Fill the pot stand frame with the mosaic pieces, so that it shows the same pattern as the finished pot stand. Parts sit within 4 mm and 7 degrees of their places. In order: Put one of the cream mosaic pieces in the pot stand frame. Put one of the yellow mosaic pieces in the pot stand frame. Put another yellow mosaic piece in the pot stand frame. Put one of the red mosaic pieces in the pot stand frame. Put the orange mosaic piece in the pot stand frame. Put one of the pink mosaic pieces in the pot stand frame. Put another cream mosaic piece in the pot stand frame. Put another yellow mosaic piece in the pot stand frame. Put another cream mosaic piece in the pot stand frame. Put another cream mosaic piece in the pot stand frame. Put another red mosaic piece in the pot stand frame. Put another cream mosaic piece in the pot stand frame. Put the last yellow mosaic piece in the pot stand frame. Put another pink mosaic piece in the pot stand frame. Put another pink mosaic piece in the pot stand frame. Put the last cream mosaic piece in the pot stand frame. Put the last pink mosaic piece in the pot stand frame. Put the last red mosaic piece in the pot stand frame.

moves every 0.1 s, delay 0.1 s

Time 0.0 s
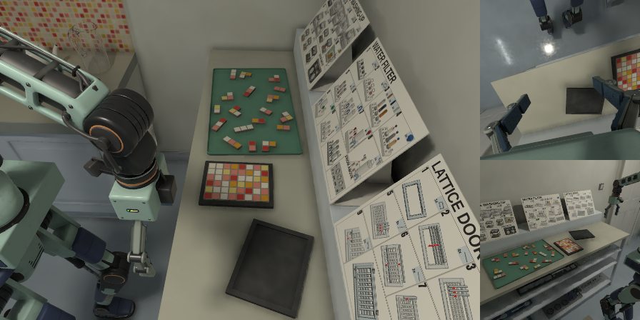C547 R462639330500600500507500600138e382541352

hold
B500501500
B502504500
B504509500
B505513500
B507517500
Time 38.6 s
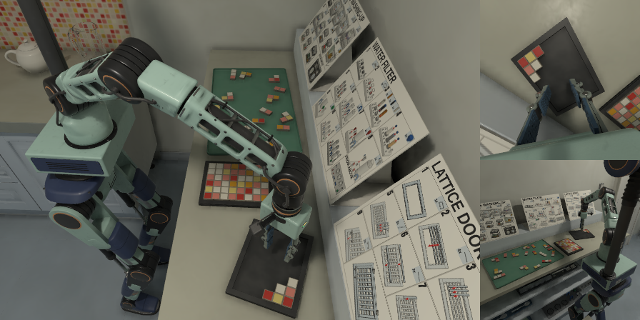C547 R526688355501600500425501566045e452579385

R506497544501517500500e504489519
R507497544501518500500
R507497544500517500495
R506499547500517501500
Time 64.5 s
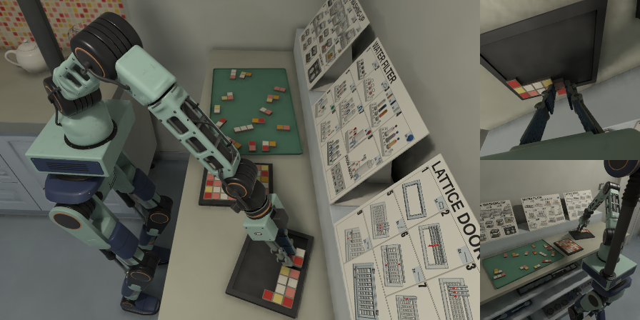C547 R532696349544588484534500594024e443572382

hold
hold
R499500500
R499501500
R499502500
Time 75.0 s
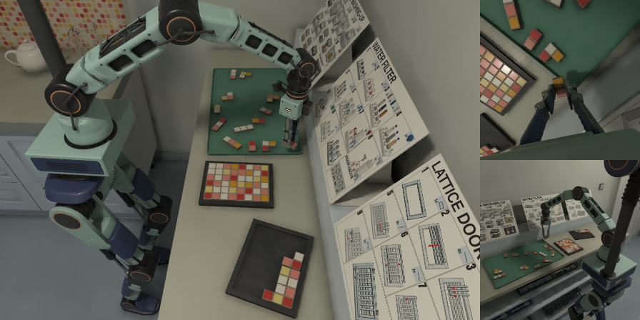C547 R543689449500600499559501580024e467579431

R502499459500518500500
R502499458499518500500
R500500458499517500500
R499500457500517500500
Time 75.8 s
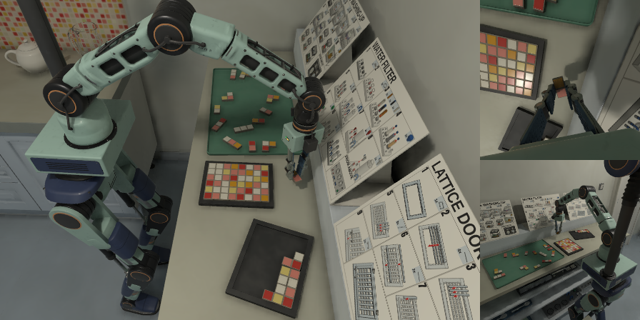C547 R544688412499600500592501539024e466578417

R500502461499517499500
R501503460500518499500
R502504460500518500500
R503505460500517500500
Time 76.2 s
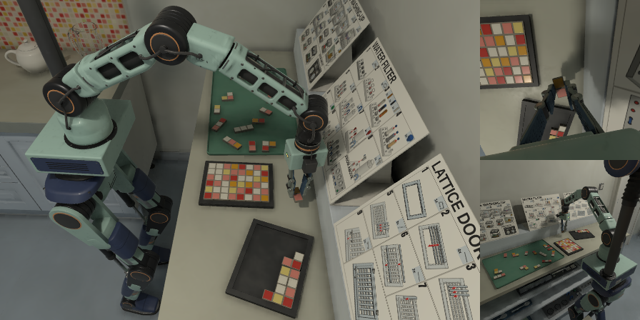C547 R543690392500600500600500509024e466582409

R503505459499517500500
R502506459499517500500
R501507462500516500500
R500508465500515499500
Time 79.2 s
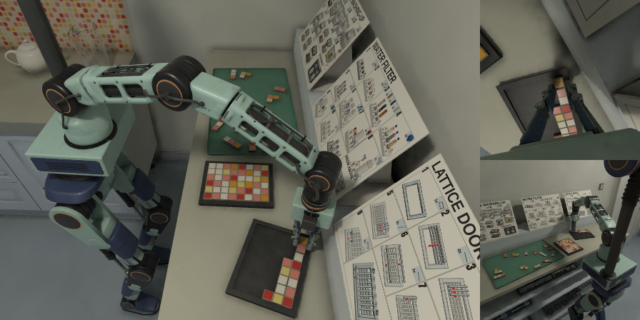C547 R544699361500600500594500466024e470599396

R499501501
R500501501
R500502501
R500502500
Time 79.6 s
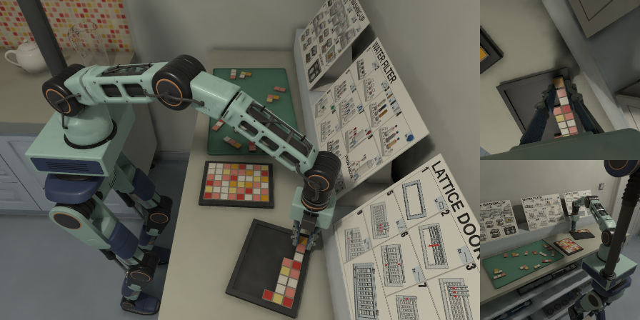C547 R544699361500600500594500466024e470598396

R500502500
R500502500
hold
R500500500
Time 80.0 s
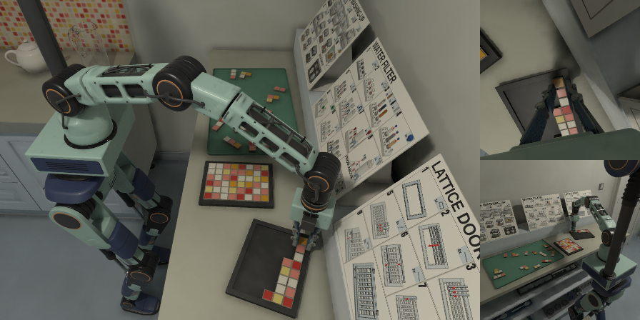C547 R544700361500600500594500466024e470599396

hold
hold
R500500500500500500514
R500500500500500500506
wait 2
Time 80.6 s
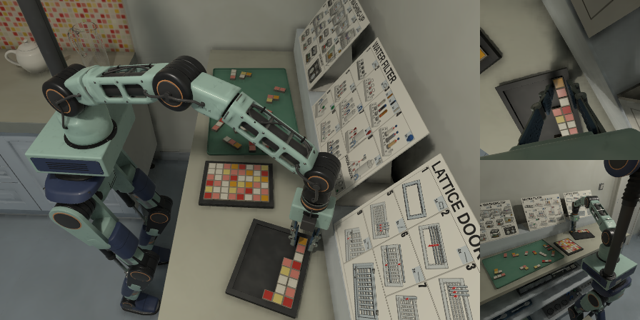C547 R544700361500600500594500466030e470599396

hold
hold
R501498500
R501497500
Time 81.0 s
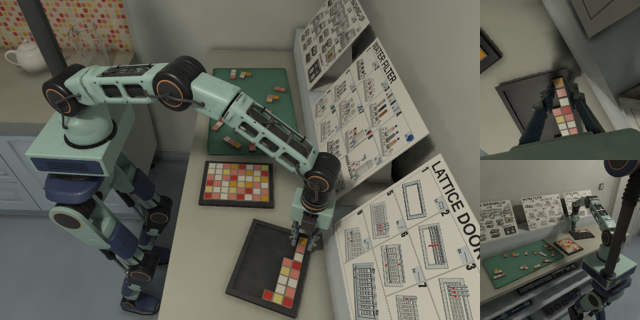C547 R544700361500600500594500466030e470599396

R501495500
R500494500
R500493500
R499493501
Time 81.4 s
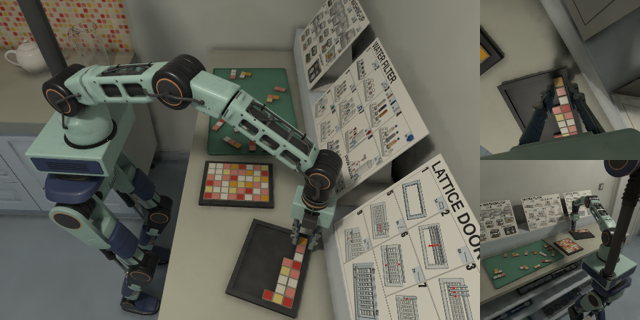C547 R545697361500600500594500466030e469598397

R496490506
R493486513
R489486524500501500500
R485489533e489467515
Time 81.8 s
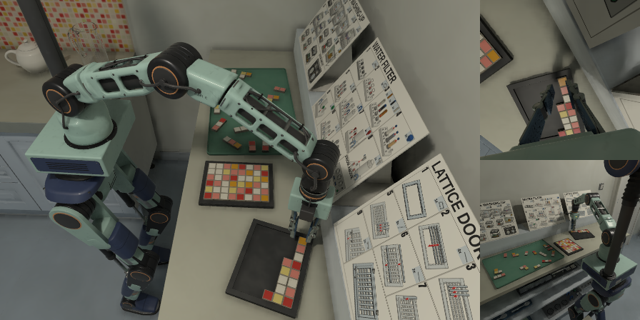C547 R543693365500600500594500466030e468592398

R482492538500502501500
R480493540
R480494544500502500500
R481494544500502500504
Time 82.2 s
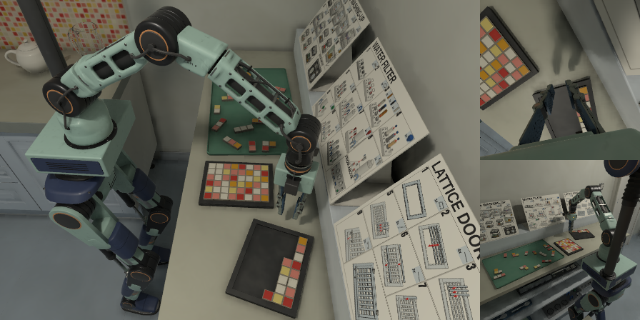C547 R535690382500600499593500463030e463578407

R480496542501502501500
R479497541
R478496542501502501500
R477495544500502500497
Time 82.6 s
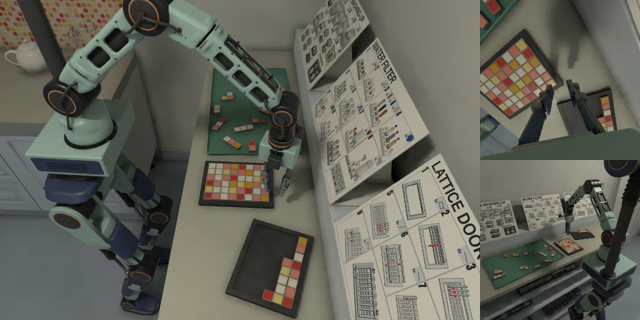C547 R525688404500600500592500460034e455565419

R477496544500502500500
R477496543
R477497543501501501500
R478498545501502501500e487489517
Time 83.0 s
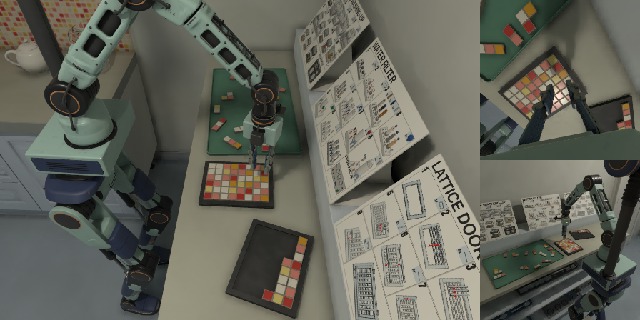C547 R516686420500600499591499459031e450559427

R479500545500502501500
R480501544500502501504
R479501544
R478501543501502500497
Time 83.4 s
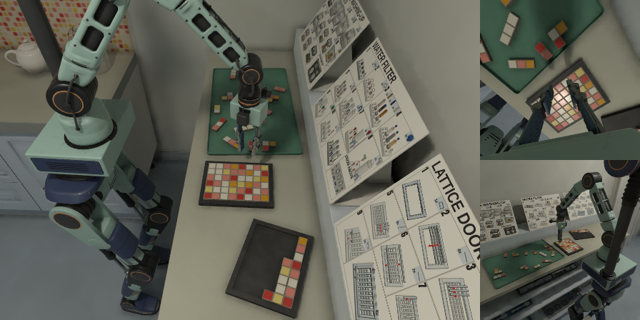C547 R507686440500600499590500456035e444555435

R477501543
R477502544500502501500
R478503544500502501500
R478504544
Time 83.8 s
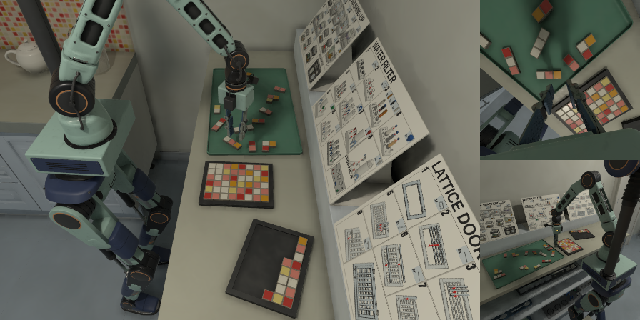C547 R497687459500600499588500453032e439552444

R478505543501501500500
R477506542500502500500e494501517
R479507540500502500500
R483508535
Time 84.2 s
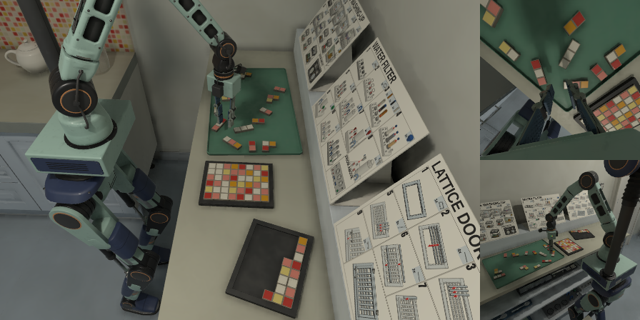C547 R486689480500600499587500451032e435552455

R487508528501501500500
R490508522
R493508514
R497508508
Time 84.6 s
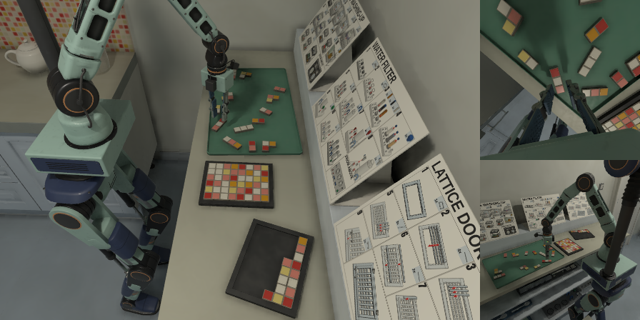C547 R482693489500600500587500450032e435554459

hold
hold
hold
hold
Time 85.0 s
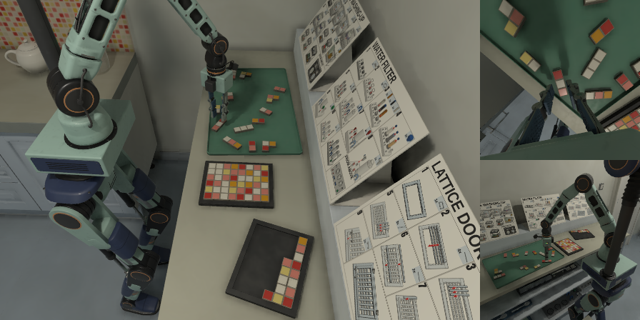C547 R481694490500600500587500450032e436555461

hold
R500505500
R500509500
R500511500
R501510501
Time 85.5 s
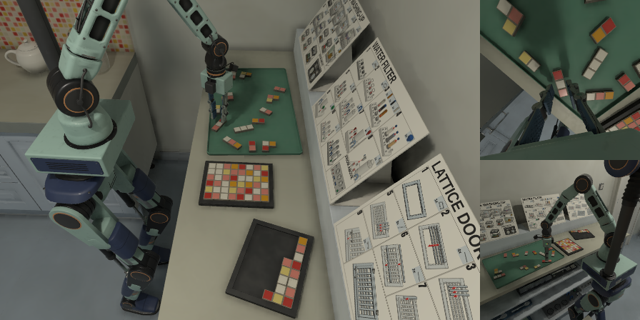C547 R481697490500600500587500450032e437557462

R500510501
R500509500
R500507500
R500505500
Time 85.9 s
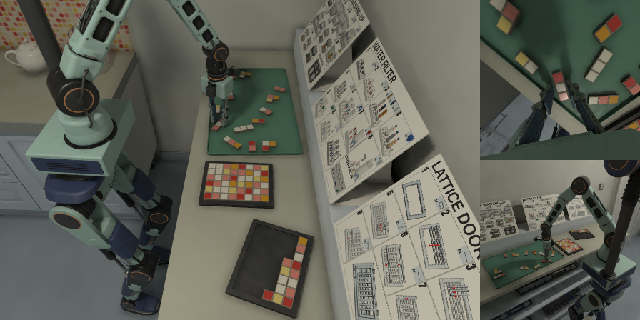C547 R482701490500600500587500450032e439559464

hold
hold
hold
hold
R500499499500500500485
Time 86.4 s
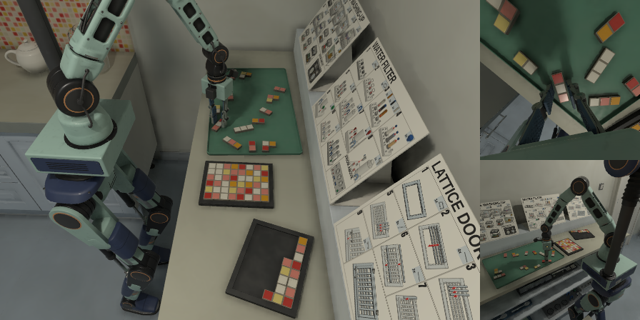C547 R482702491500600500587500450032e440559464

hold
hold
hold
hold
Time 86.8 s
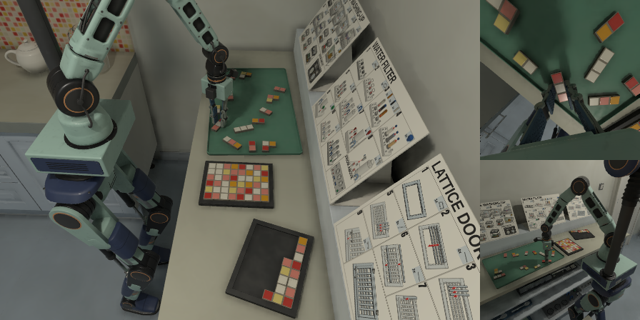C547 R482701490500600500587500450024e439559464

hold
R500499500500500500504
R500497501
R500495501
R501494500
R501494499
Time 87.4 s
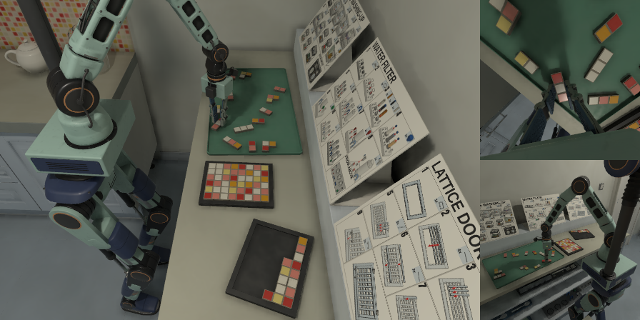C547 R482700490500600500587500450024e439558463

R501492498500499500500
R501489495500496501500
R503488491500493501500
R506489485500489500500
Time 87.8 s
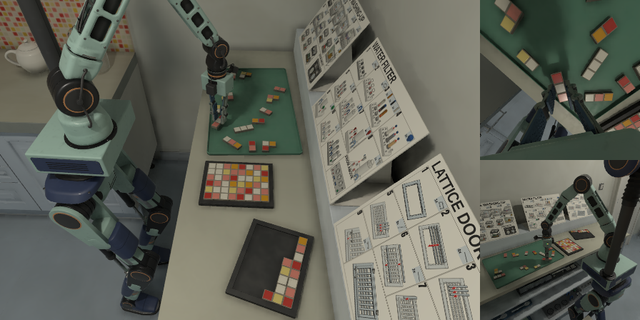C547 R482695488499600500589501455024e437556460

R507491480500486500500
R509493478500484500500
R512494477500483500500
R512495476499482500500
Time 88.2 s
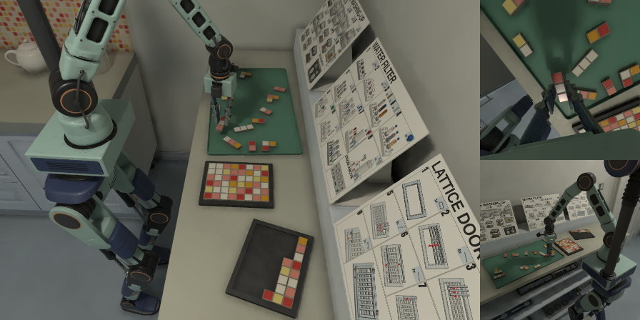C547 R486692480500600500597500474024e437554455

R510496476500483500500
R510497476500483500500
R510497476500483500500
R510496477499482500500
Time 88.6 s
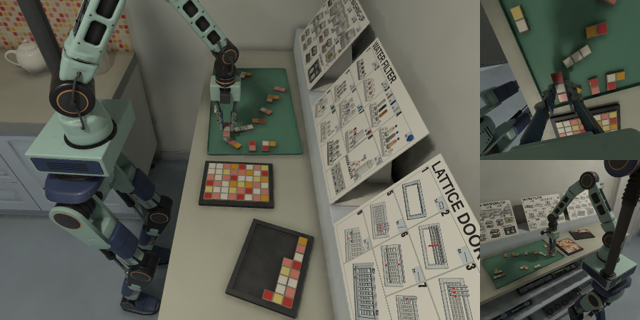C547 R491690468500600500600500504024e440553445

R509496477500482500500
R510497476500483500500e504500480
R510497476500483500500
R510497476500483500500
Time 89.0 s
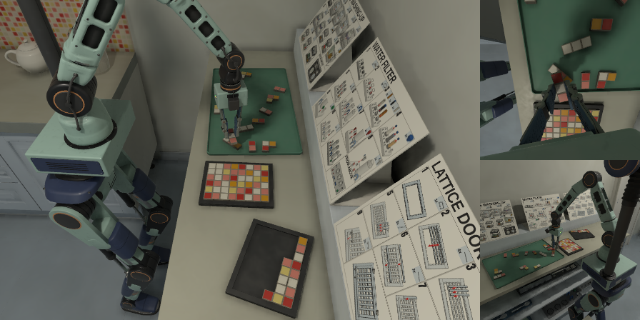C547 R495689459500600500596500527024e441553439

R511498476500482500500
R511499476500483500500
R511500475499483500500
R511499475500482500500
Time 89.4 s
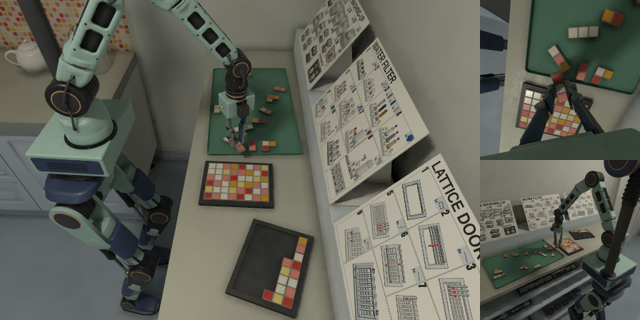C547 R499688449500600500586501551024e442553432

R511499475500482500500
R510499476500483500500
R510500477500483500500
R510500477500483500500
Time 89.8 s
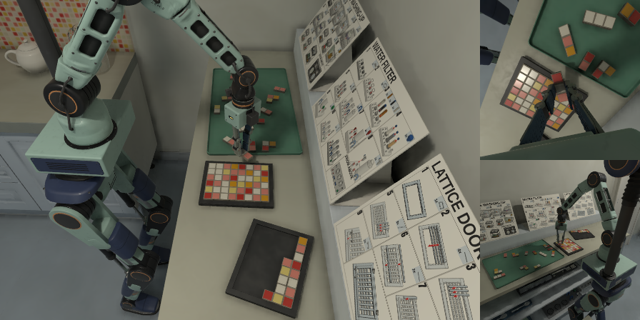C547 R504688437500600500566501575024e445555423

R510499477500483500500
R510499476500483499500
R510500477500483499500
R511501476499482500500
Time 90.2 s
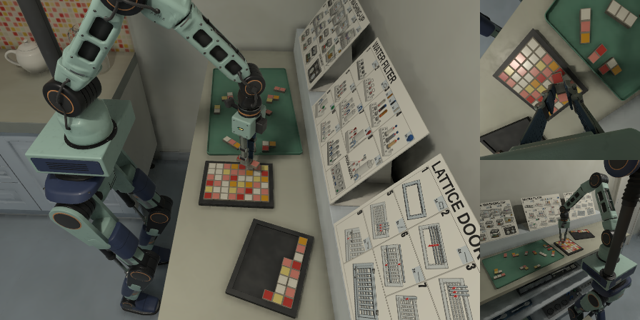C547 R509688427500600500545500589024e446557416

R511501475499482500500
R511500476500483500500e503508479
R511500476500483500500
R510500476500482500500
